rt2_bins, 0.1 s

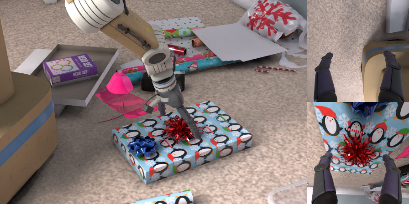R 312 -571 87, 28 -17 -95, 52 85 0, 126, tips 0 -74 146, 0 74 147. L 292 279 284, 0 0 -100, 0 -100 0, 126, tips 0 75 146, 0 -74 147. Camera -736 -899 828, 80 31 -52, 35 -94 -2

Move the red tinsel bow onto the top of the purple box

0 129 127 122 128 128 128 0 128 128 128 128 128 128 128 128 128 128 128 128 0 128 128 128 128 128 128
